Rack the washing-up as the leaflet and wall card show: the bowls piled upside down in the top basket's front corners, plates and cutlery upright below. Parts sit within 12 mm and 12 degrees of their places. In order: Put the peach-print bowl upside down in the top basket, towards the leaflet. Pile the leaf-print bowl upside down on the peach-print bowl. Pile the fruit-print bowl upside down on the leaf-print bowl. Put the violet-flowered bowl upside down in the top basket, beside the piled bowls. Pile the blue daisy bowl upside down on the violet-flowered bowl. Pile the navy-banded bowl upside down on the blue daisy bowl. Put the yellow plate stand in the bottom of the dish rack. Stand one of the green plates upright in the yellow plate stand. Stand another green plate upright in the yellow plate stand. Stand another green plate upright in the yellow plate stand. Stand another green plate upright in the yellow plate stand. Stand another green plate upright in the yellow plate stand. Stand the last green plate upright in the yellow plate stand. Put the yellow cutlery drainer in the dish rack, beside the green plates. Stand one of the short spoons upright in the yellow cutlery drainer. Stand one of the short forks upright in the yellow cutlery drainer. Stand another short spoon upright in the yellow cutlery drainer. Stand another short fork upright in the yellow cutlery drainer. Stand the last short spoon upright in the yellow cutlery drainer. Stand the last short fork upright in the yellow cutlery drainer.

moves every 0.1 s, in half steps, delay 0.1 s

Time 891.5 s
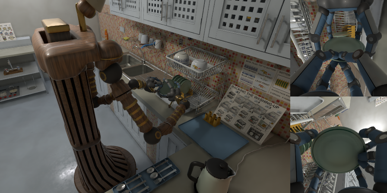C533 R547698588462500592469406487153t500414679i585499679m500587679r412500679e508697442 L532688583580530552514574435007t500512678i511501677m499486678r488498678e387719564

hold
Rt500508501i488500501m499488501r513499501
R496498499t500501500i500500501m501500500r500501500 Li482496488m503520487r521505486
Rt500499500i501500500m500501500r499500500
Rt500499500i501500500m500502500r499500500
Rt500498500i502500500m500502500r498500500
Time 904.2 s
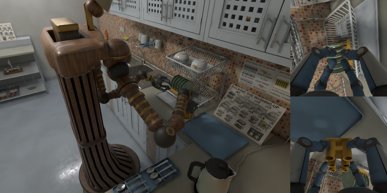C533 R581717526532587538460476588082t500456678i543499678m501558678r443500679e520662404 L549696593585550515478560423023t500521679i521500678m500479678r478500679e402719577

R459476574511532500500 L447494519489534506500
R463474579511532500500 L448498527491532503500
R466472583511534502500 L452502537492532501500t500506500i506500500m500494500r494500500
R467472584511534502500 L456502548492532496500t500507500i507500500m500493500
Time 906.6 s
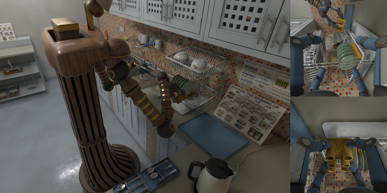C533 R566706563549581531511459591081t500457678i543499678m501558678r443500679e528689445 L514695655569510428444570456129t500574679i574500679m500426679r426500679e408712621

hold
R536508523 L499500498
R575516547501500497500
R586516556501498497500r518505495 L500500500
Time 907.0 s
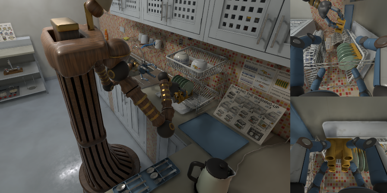C533 R571707567549581531511459590081t500457678i543499678m501558678r443500679e532688450 L513695654569510428444571456130t500574679i574500679m500425679r426500679e408712621

R584512555503498497500e538478539
R583510553e538474539
R582510549503498497500
R574516545
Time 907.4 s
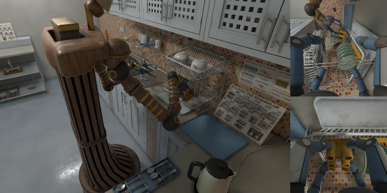C533 R591711579550581532510458590081t500457678i543500678m501558678r443500678e540682459 L514695654569510428444570456130t500574679i574500679m500425679r426500679e408712621

R563524539504498499500
R544534527503498501500
R527540516499500503500
R514538510499500503500
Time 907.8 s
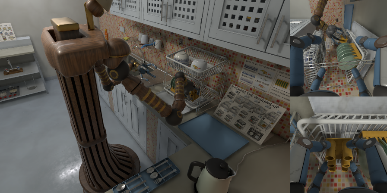C533 R604718587548581532510458590081t500457678i543500678m501558678r443500678e543681466 L514695655569510428444570456130t500574679i574500679m500425679r426500679e408712621

R508530505e504498511
R504524501499500503500t500508497i488502496m495482495e505496507
R502520499
R498512501
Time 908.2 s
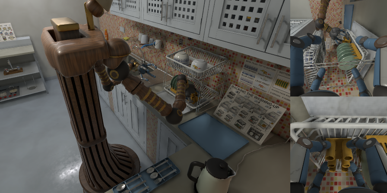C533 R606725588546583531511460591081t500457678i543500678m501558678r443500678e543681467 L514695654569510428444570456130t500574679i574500679m500425679r426500679e408712621

hold
R499498498500500500500
hold
Rt500506498i491502497m496486497r514504497
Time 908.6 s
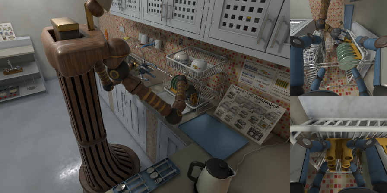C533 R606726588546583531511460591081t500457678i543500678m500558678r443500678e543681467 L514695654569510428444570456130t500574679i574500679m500425679r426500679e408712621

Rt500502499i497501499m499495499r505501499
R498498501t500499500i501500500m500501500r499500500
Rt500499500i501500500m500501500r499500500
Rt500498500i502500500m500502500r498500500
R499496498t500498500i502500500m500502500r498500500
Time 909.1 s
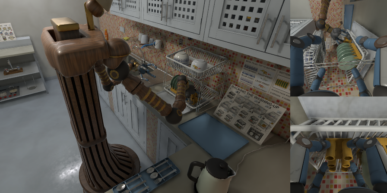C533 R606726588546583531511460591085t500455678i545500678m501560679r440500679e543681468 L514695655569510428444570456130t500574679i574500679m500425679r426500679e408712621

Rt500492500i508500500m500505500r495500500
Rt500483500i517500500m499511500r489500500
Rt500483500i518500500m499511500r489500500
Rm499507500r493500500
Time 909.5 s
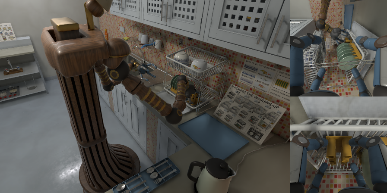C533 R606726588546583531511460591109t500440678i558500679m500569679r432500679e543681468 L514695654569510428444570456130t500574679i574500679m500425679r426500679e408712621

Ri506500500m500501500r499500500
Rm500498500r502500500
Rt500499500m500496500r504500500
Rt500499501m500495500r505500500
R499496498m500495500
hold
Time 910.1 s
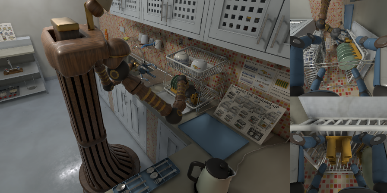C533 R606726588546583531511460591112t500435679i564500678m500567679r433500679e543681468 L514695654569510428444570456130t500574679i574500679m500425679r426500679e408712621

R497492499
R492480496501500497500
R487466492504500494500
R476454485505500492500
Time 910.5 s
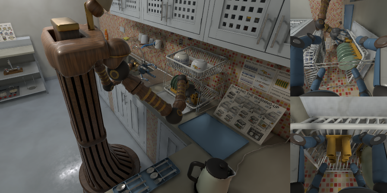C533 R605723588547582532510459591110t500435679i564500679m500565679r435500679e542681466 L514695655569510428444570456130t500574679i574500679m500425679r426500679e408712621

R466448476505500490500
R449452465504500492500e484510463
R436460457503500497500e478514457
R427468450e472518457
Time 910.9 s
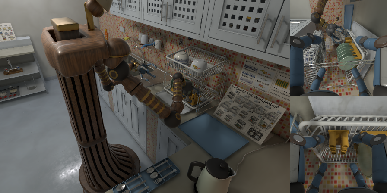C533 R596712582552578535507455589110t500435679i564500679m500565679r435500679e538684457 L514695654569510428444570456130t500574679i574500679m500425679r426500679e408712621

R421472448500500500500e468516458
R417472447e469514462
R420474450e473514467
R450484469
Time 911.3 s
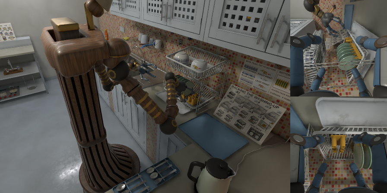C533 R579706571553577536507454589110t500435679i564500679m500565679r435500679e530688447 L514695654569510428444570456130t500574679i574500679m500425679r426500679e408712621

R483496489
hold
hold
hold
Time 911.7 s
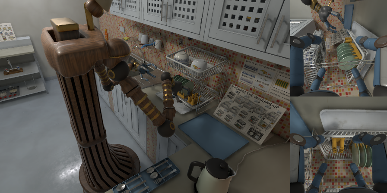C533 R575705568552578535507455589110t500435679i564500679m500565679r435500679e530688447 L514695655569510428444570456130t500574679i574500679m500425679r426500679e408712621

hold
R497498497
R497498497
hold
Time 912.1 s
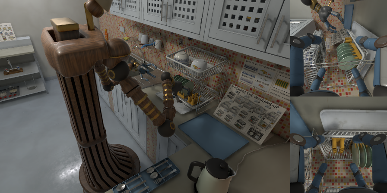C533 R574705568552578535507455589110t500435679i564500679m500565679r435500679e530688447 L514695654569510428444570456130t500574679i574500679m500425679r426500679e408712621

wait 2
L497498499
L496498499500498500500 B500501499
B500502497
L494498502 B499503495
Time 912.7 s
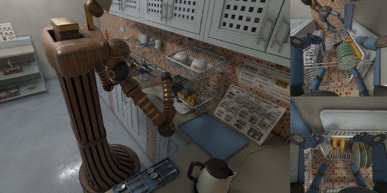C533 R574705568552578535507455589110t500435679i564500679m500565679r435500679e529688447 L514695654569510429444570456130t500574679i574500679m500425679r426500679e408712621

L492498503499498498500 B499503495
L492498503 B498504494
L492498503500496500500 B498504493
L491498503 B498505491
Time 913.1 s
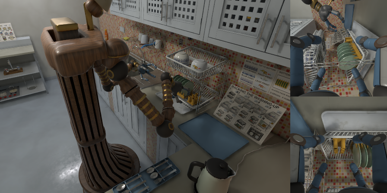C533 R574705566553578534509455589110t500435679i564500679m500565679r435500679e526688445 L514695654569510428444571456130t500574679i574500679m500425679r426500679e408713621

L489498504500496500500 B498506490
L489498506500496500500 B498507489
R497498499 L488498507500496500500 B498507489
L488500507500494500500 B497508488
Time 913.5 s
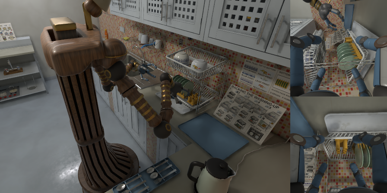C533 R573705563554578533512455588110t500435679i564500679m500565679r435500679e521688444 L514695654569510428444570456130t500574679i574500679m500425679r426500679e408713622

L486500507500494500500 B497508486
L483498506500494500500 B497509485
L486498507500494500500 B497509484
L486498507500494500500 B496510484
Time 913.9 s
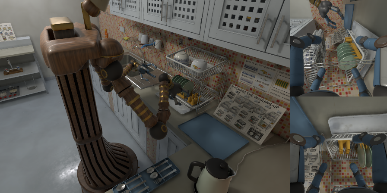C533 R572705558555578530515455588110t500435679i564500679m500565679r435500679e515688441 L514695654569510429444570456130t500574679i574500679m500425679r426500679e407714622

L484498508500494500500 B496511483
L481498511500494500500 B496511482
L481498511500492500500 B496511481
L482500509500492500500 B496512480
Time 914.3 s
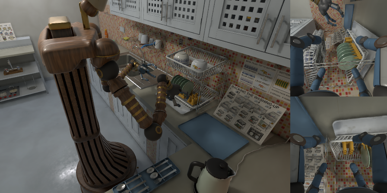C533 R569705552557578527520455587110t500435679i564500679m500565679r435500679e506688439 L514695655569510428444570456130t500574679i574500679m500425679r426500679e407715622

L482500509499492498500 B496512479
L481498511499492498500 B496513479
L479498512500492500500 B495513479
L477500513500492500500 B495513478
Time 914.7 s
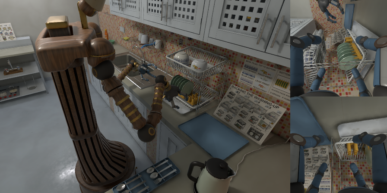C533 R567705546558578523526455585110t500435679i564500679m500565679r435500679e496688437 L514695654569510429445570456130t500574679i574500679m500425679r426500679e407716623

L478498510500492500500 B495514478
L479498512500492500500 B495514477
L478500515500492500500 B495514477
L477498513500490500500 B495514477
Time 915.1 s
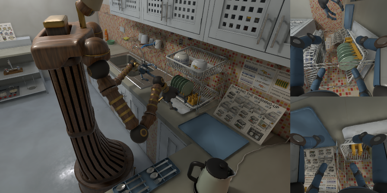C533 R563705539560578519532455583110t500435679i564500679m500565679r435500679e484688435 L514695654569510428444570456130t500574679i574500679m500425679r426500679e406717624

L479498512500490500500 B495515476
L477498513500492500500 B495515475
L477500513500492500500 B495515476
L477498513499490498500 B495514476
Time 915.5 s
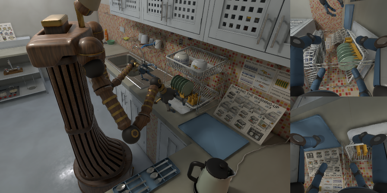C533 R559705532561578515538455581110t500435679i564500679m500565679r435500679e473688434 L514695654569510428444570456130t500574679i574500679m500425679r426500679e406718624

L477498513499490498500 B495515475
L477498513500490500500 B495515475
L478498515500490500500 B495515476
L478500515500492500500 B495514476
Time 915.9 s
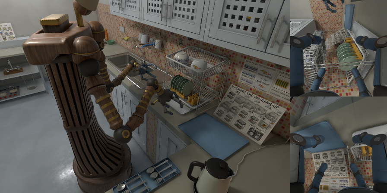C533 R554705525562578510544455578110t500435679i564500679m500565679r435500679e460688434 L514695654569510428444570456130t500574679i574500679m500425679r426500679e406719625

L477500513500492500500 B495514476
L477498513500490500500 B495515476
L479498512500490500500 B495515477
L479498514500492500500 B495514477
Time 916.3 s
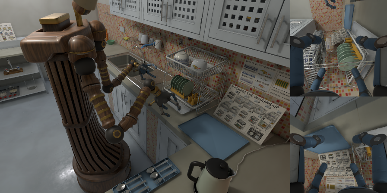C533 R548705519563578505550455574110t500435679i564500679m500565679r435500679e449688435 L514695653569510428444570456130t500574679i574500679m500425679r426500679e405719625

L479500512500492500500 B495513477
L478500510500492500500 B495513478
L479498512500492500500 B496513479
L479498514499492498500 B496513479
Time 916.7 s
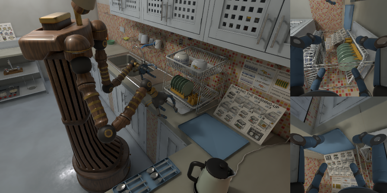C533 R543705513563578501555455570110t500435679i564500679m500565679r435500679e438688437 L514695653569510428444570456130t500574679i574500679m500425679r426500679e405719626

L481500511499492498500 B495513479
L481500511500492500500 B495512480
L481498511500492500500 B496512481
L483498511500494500500 B496511481
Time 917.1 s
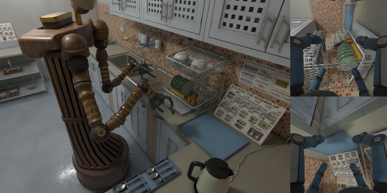C533 R538705509563578497559455567110t500435679i564500679m500565679r435500679e428688439 L514695653569510428444570456130t500574679i574500679m500425679r426500679e404720626

L484500510500494500500 B496511482
L484500510500494500500 B497510483
L484498510500494500500 B497510484
L484498508500494500500 B497509485
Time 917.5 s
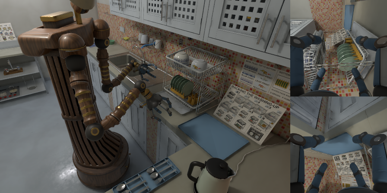C533 R533705505563578493563455563110t500435679i564500679m500565679r435500679e420688441 L515695653568510428444570456130t500574679i574500679m500425679r426500679e404719627

L486498507500494500500 B497509486
L488498507500494500500 B497508487
L488500509499496498500 B497507488
L488500509499496498500 B497507489
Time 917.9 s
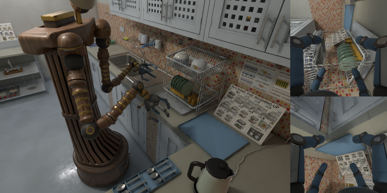C533 R529705502562578491565455561110t500435679i564500679m500565679r435500679e414688444 L515695653569510428444570456130t500574679i574500679m500425679r426500679e403719627

L489498506500496500500 B498506489
L489498506500496500500 B498506490
L491500505 B498505492
L493500505500498500500 B499504493
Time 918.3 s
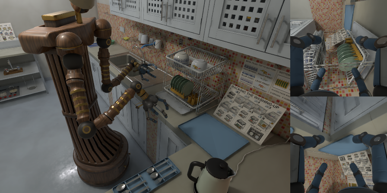C533 R526705500562578489567455559110t500435679i564500679m500565679r435500679e409688445 L515695653569510428444570456130t500574679i574500679m500425679r426500679e403719627

L492498503500498500500 B499503494
L494498502500498500500 B499503496
B499502497
L496500501
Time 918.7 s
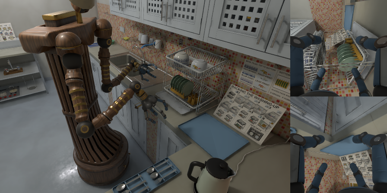C533 R525705499562578488568455558110t500435679i564500679m500565679r435500679e407688446 L515695653569510428444570456130t500574679i574500679m500425679r426500679e403719627

L496500501 B500501499
hold
hold
hold
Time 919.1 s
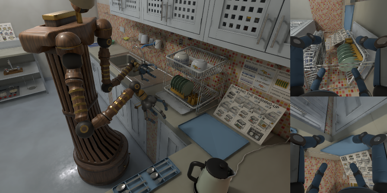C533 R524705499562578488568455557110t500435679i564500679m500565679r435500679e407688446 L515695653568510428444570457130t500574679i574500679m500425679r426500679e403719628

hold
R482510468510512503500t500503500i498500500m500497500r503500500
R467522433518526504500i496500500m500496500r504500500
R463526422523530504500t500507499i490500499m500490499r510500499
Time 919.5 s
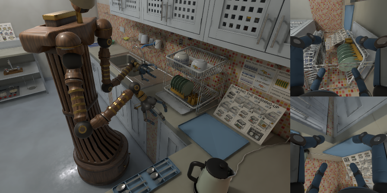C533 R521707492559580487574452547106t500437679i563500679m500563679r437500679e400691447 L515695653568510428444570457130t500574679i574500679m500425679r426500679e403719628

R466526423523530504500t500504500i496500500m500496500r504500500
R473524425523532504500t500505500i496500500m500496500r505500500
R477522430524530506500t500502500i498500500m500498500e463516516
R479522431522530507500t500506499i491500499m500491499r509500499e472512512
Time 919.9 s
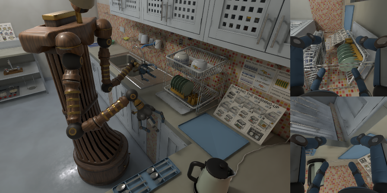C533 R515713475554584489584449519095t500443679i557500678m500558678r443500679e387696452 L515695653568510428444570457130t500574679i574500679m500425679r426500679e403719628

R480520433521530505500t500504500i497500500m500496500r504500500e478512515
R485514435521530505500t500504500i496500500m500496500r504500500
R491510440521530505500t500504501i497500501m500497501r504500501
R495508440521530505500t500504501
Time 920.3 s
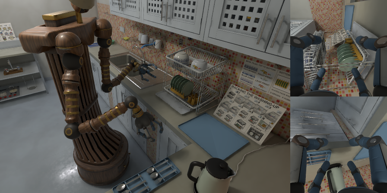C533 R511717461548587492587452490085t500448679i552500678m500552678r448500679e384699455 L515695652568510428444570457130t500574679i574500679m500425679r426500679e403719628

R500504441521532505500t500505500i496500500m500496500r504500500
R502500442522532503500t500506500i496500500m500495500r505500500e512494493
R500500442520530503500t500506500i495500500m500495500r505500500
R502498446520530503500t500505500m500496500r505500500
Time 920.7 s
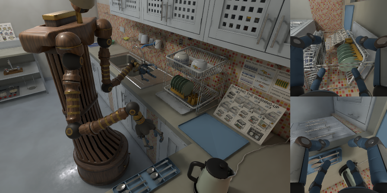C533 R512718447543590497583459462073t500455679i547500679m500547679r453500679e386698454 L515695652568510428444570457130t500574679i574500679m500425679r426500679e403719628

R506498451520530503500t500506500i494500500m500494500r505500500
R507500455520530503500t500506500r505500500
R506502457520532503500t500505500i493500500m500493500r505500500
R507502459518532504500t500506500i496500500r505500500
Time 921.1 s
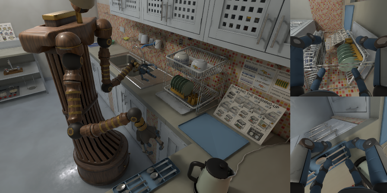C533 R513719437541591502571470437060t500462679i541500679m500541679r459500679e391697452 L515695652568510428444570457130t500574679i574500679m500425679r426500679e403719628

R509500461517530505500t500506500i494500500m500493500r505500500
R510502464519532506500t500505500r505500500e523482481
R511504466519532506500t500506500i493500500m500495500r505500500
R514502467517532505500t500505500i495500500m500495500r505500500
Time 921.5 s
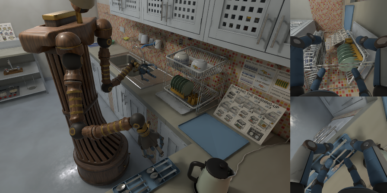C533 R516720428537593507554484418047t500468679i535500679m500535679r465500679e396693449 L515695652568510428444570457130t500574679i574500679m500425679r426500679e403719628

R515502471515532505500t500506500i493500500m500495500r505500500
R515504477515532507500t500505500m500495500r506500500
R514502480517532506500t500506500i495500500m500495500r506500500
R513502483515532507500i495500500m500495500r506500500
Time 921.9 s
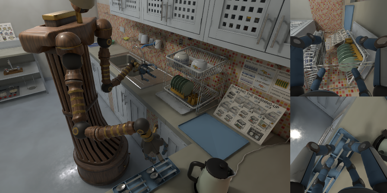C533 R519721422534593511532499405035t500475679i529500679m500529679r471500679e403690447 L515695652568510428444570457130t500574679i574500679m500425679r426500679e403719627

R512502485516534509500i495500500m500495500r506500500
R514504484516534509500i495500500m500495500r505500500
R515504482515532507500t500503498i496500498m500496498r504500498e526482489
R514502480515532507500t500506497i492500496m500491496r509500495
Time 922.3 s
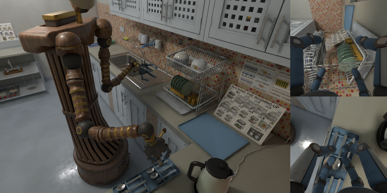C533 R523723418531594515507513401026t500478679i523500679m500524679r477500679e409687446 L515695652568510428444570457130t500574679i574500679m500425679r426500679e403719627

R512504481513532508500t500499500i499500500m500498500r501500500
R510512486511526507500t500498501
R507522491510520505500
R502536495505514502500
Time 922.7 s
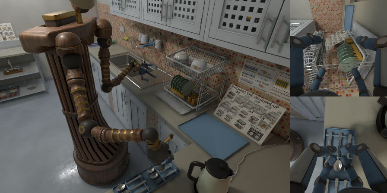C533 R525726414529594519485523404024t500478678i522500678m500522679r478500679e413685445 L515695652568510428444570457130t500574679i574500679m500425679r426500679e403719628

R499542498503508501500
R498526501
hold
R499498503
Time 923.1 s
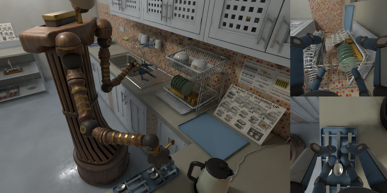C533 R525732414529594519482525405024t500478678i522500678m500522679r478500679e414686447 L515695652568510428444570457130t500574679i574500679m500425679r426500679e403719628

hold
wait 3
R499496504
hold
hold
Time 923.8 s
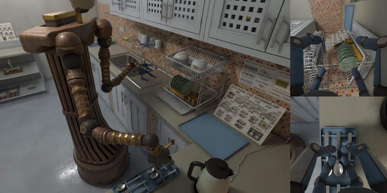C533 R526732414529594519482524405024t500478678i522500678m500522679r478500679e414686447 L515695652568510428444570457130t500574679i574500679m500425679r426500679e403719628

hold
R501512502
R503526503500502500500
R504530505e499504504
R501528504497502499500e497504503
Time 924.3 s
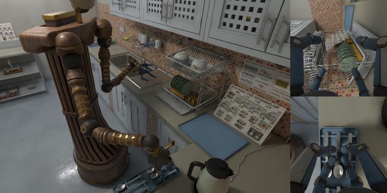C533 R526736414529594519481525405024t500478678i522500678m500522679r478500679e414687448 L515695652568510428444570457130t500574679i574500679m500425679r426500679e403719628

R499522503
R497516503
R497508503
R499500503
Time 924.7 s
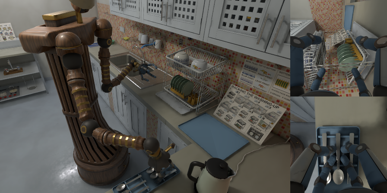C533 R526741415529594518481524405023t500478678i522500678m500521678r479499678e413688449 L515695652568510428444570457130t500574679i574500679m500425679r426500679e403719627

hold
Rt500502500i498500500m500498500r502501500
Rt500504500i496500500m500496500r504501500
Rt500504500
Rt500504500i495500500m500496500r504500500
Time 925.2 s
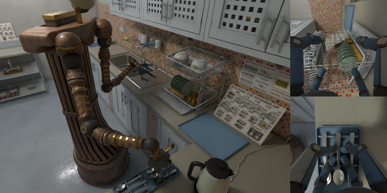C533 R526741415529594518481524405019t500481679i520500679m500519678r481500678e413688449 L515695652568510428444570457130t500574679i574500679m500425679r426500679e403719628

Rt500504500i495500500m499501500r499500500
Rt500504500i495500500
Rt500500499i499500500m499499500r501501500
Rt500502498i495500497m500493497r507501497
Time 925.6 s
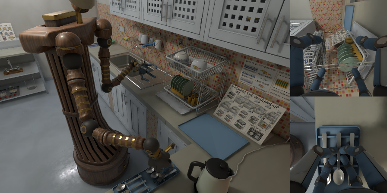C533 R526741415529594518481524405014t500484678i516500679m501518679r482500679e413688449 L515695652568510428444570457130t500574679i574500679m500425679r426500679e403719628

Rt500503498i495500496m500491496
R501498502m500493497
Rt500502499
Ri498499499m498495498
R499500503
